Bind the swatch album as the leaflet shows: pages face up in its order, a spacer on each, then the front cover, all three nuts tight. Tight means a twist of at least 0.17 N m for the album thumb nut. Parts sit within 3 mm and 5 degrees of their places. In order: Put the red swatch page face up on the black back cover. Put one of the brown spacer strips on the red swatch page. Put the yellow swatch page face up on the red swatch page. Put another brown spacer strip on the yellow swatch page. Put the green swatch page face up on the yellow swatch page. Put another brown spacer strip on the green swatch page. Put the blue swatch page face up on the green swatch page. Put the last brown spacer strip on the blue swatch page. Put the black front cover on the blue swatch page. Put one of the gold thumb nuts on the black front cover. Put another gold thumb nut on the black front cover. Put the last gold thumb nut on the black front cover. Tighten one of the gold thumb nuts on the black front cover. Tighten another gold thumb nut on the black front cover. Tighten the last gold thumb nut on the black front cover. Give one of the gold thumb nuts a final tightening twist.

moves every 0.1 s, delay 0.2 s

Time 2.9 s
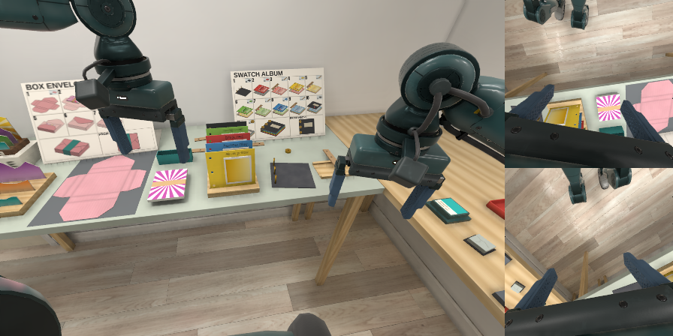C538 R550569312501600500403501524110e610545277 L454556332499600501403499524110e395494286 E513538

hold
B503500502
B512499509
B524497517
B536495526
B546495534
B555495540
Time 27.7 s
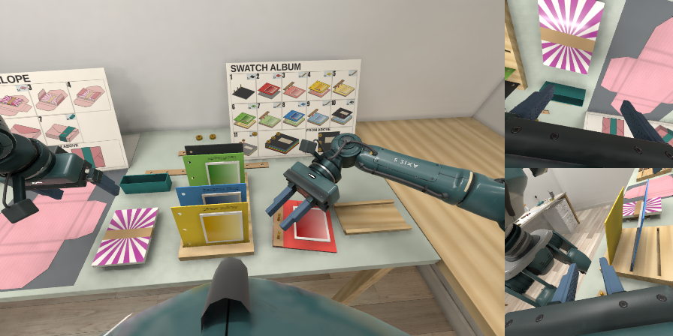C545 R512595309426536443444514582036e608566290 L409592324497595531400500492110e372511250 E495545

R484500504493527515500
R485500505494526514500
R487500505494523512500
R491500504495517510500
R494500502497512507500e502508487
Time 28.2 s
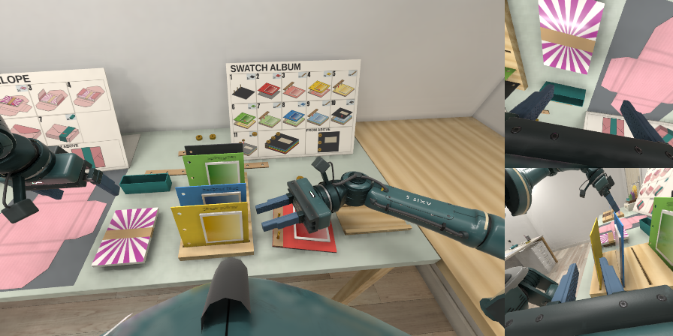C545 R504595311403509477478512597036e613574277 L409592324497595531400500492110e371511250 E495545

R497499501499507503500e501503494
hold
hold
R500500500
hold
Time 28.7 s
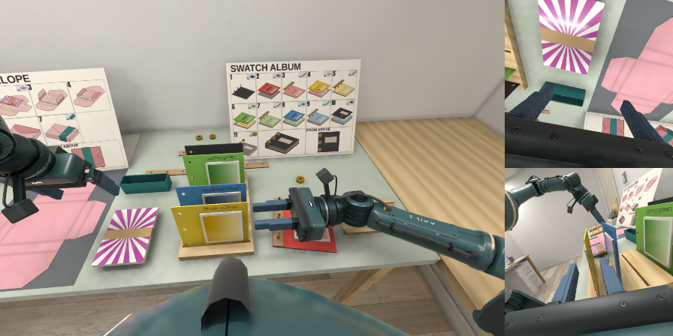C545 R502595311400500492492515599036e614578271 L409592324497595531400500492110e371511250 E495545

R496500499501500501500
R491500497502500501500
R485500496503500501484
R480499496
R481499497
R485500499
R491501499
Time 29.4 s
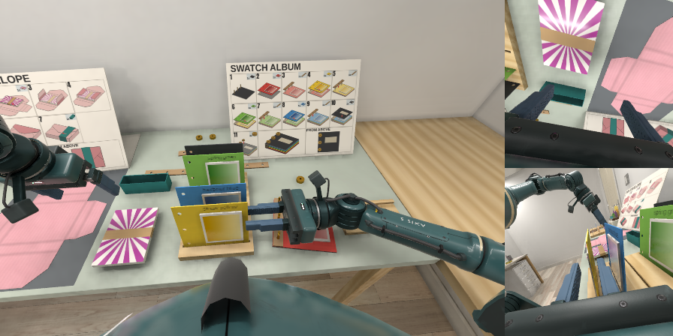C545 R496595310400499492492512599023e611581273 L409592324497595531400500492110e371511250 E495545

hold
hold
R500499500500500500480
hold
hold
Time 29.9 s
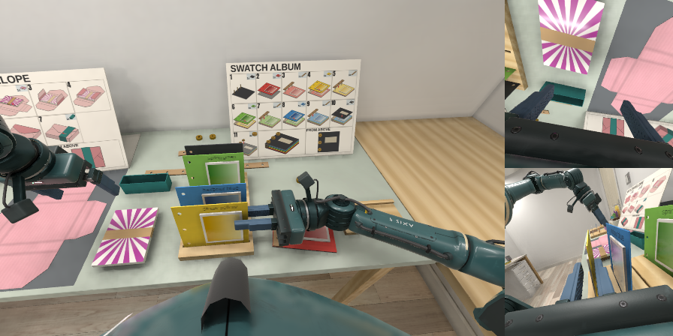C545 R492595310400499492492512599020e609583275 L409592324497595531400500492110e371510250 E495545

hold
hold
hold
hold
hold
hold
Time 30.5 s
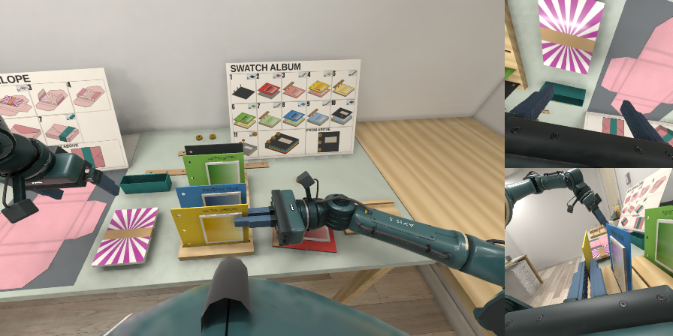C545 R492595310400499492492512599005e609583275 L409592324497595531400500492110e371511250 E495545

hold
R500496501
R500490501
R503482502
R507477504
R519476505
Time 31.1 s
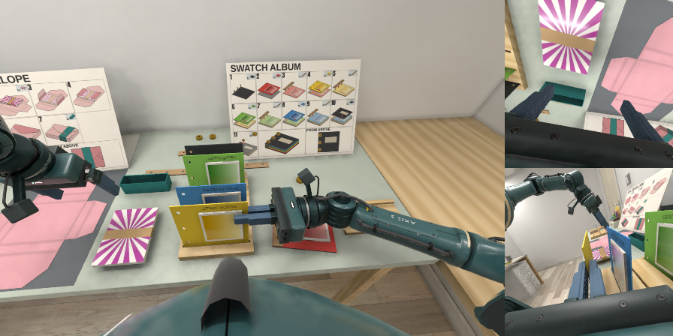C545 R492592310400499492492512599005e609582275 L409592324497595531400500492110e371511250 E495545

R531479505
R543486505e525476482
R550492506
R554497507
R554500506498500500500
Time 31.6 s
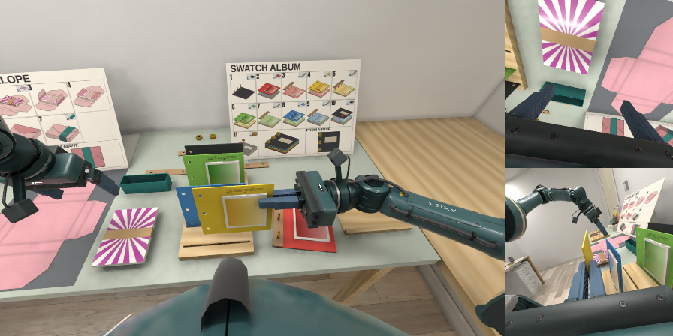C545 R507582312400500492492512599005e618572272 L409592324497595531400500492110e371511250 E495545

R549502508492501499500
R541504510486503499500
R529508511478504498500
R520512511471506497500
R514514512466507496500
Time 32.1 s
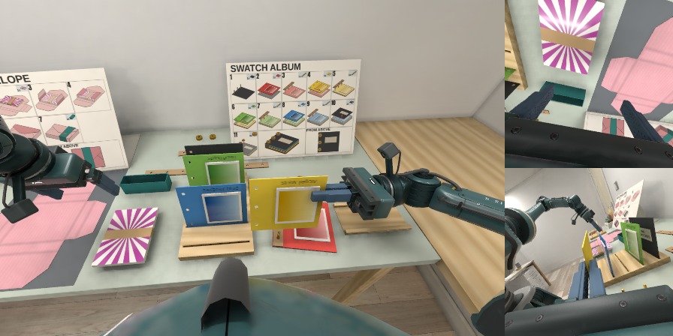C545 R532583316400500495495526596005e627560261 L409592324497595531400500492110e371511250 E495545

R512515513463508495500
R511515513463508495500
R512515513463508495500
R512515512462508495500
R511514512463508495500
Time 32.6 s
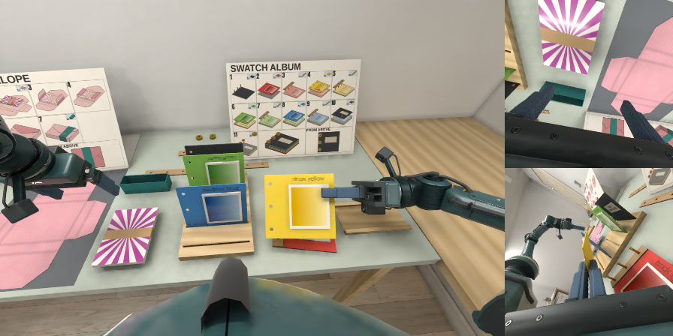C545 R540591323401509507511582556005e629556260 L409592324497595531400500492110e371511250 E495545

R510515511465508495500
R509515509469507496500
R507516505478505498500
R504516502489502499500e498502505
R501514500496501499500
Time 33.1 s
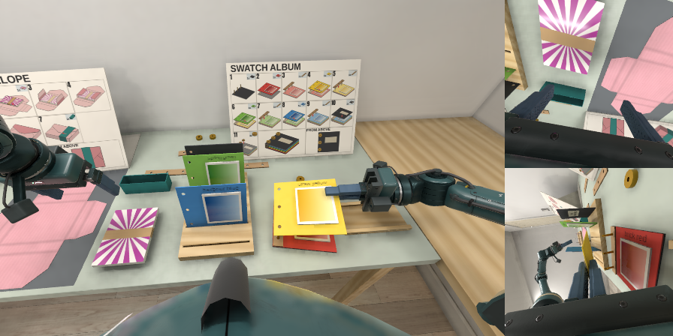C545 R544597327403520511521598504005e629555261 L409592324497595531400500492110e371511250 E495545

R500508500
R500505500
hold
R500500500
hold
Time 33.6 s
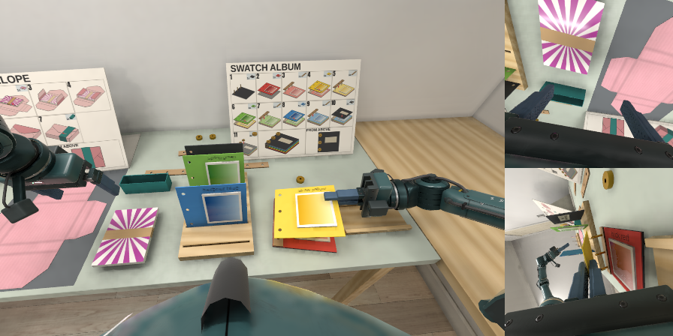C545 R545602328403522511522598498005e628556263 L409592324497595531400500492110e371511250 E495545

hold
R500502500499500501500
R499504500
R499506500
R500507499
R500506499
R500504500
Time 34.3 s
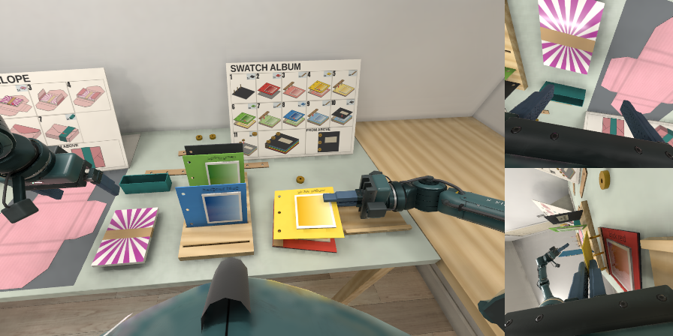C545 R545604328403521510521598497005e628557263 L409592324497595531400500492110e371511250 E495545

R500502501
hold
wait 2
R499501500500501499500
R499503500500501497500
R498505500499500494500
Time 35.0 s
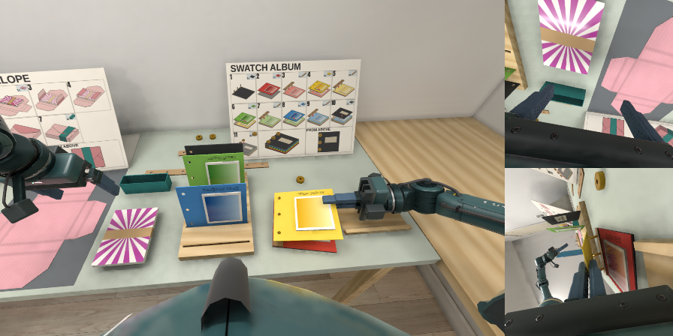C545 R545606328403521511521598497005e627558263 L409592324497595531400500492110e371511250 E495545

R498505500499500493500
R498504500500500494500
R499502499500500497518
hold
hold
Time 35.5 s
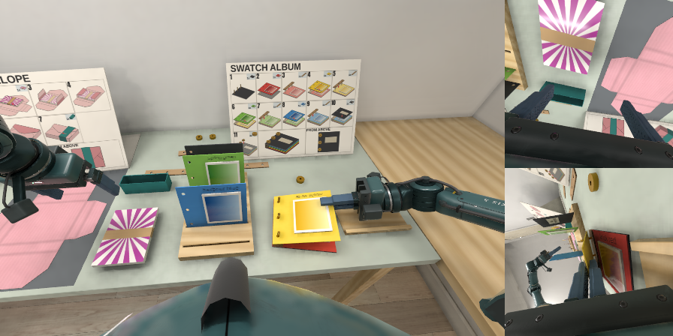C545 R544608327405530511530595496005e628557264 L409592324497595531400500492110e371511250 E495545

hold
R500500500500500500522
R499500500
hold
hold
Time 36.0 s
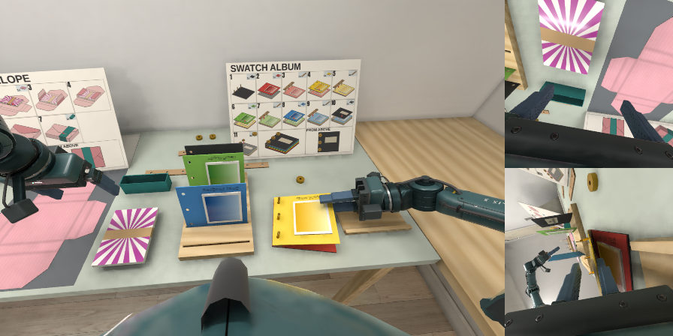C545 R544608327405531511530595496031e628557264 L409592324497595531400500492110e371510250 E495545

R500500500500500500517
hold
R500501500
hold
hold
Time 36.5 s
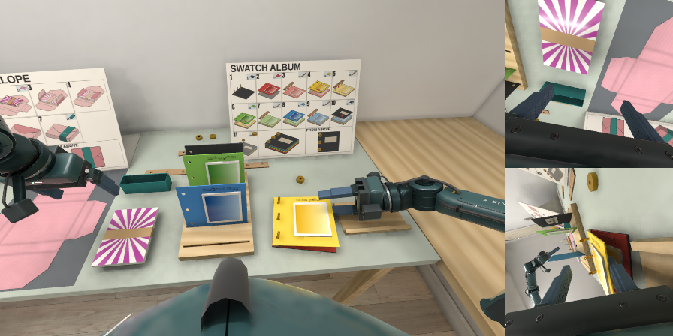C545 R544608327405531511530595496062e628557264 L409592324497595531400500492110e371511250 E495545

hold
R504500499
R510499499
R518496499
R524491498
R524485497
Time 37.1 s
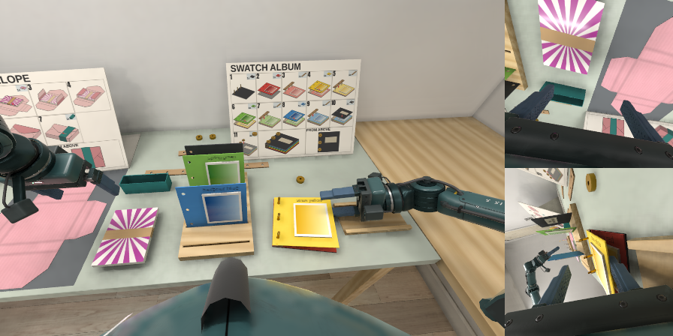C545 R545608327405531511530595496062e628556263 L409592324497595531400500492110e371511250 E495545

R519482497
R511487498
R504495500
hold
hold
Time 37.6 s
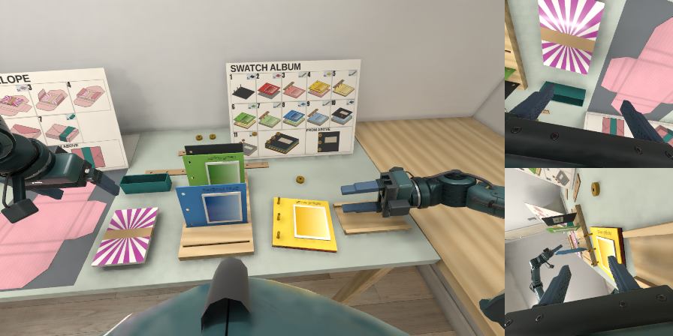C545 R556601326406531511531595496062e631550258 L409592324497595531400500492110e371511250 E495545

hold
L499500500
L496499500500499500500
L492498500500498501500
L488498499500497501500
L484497499500496500500
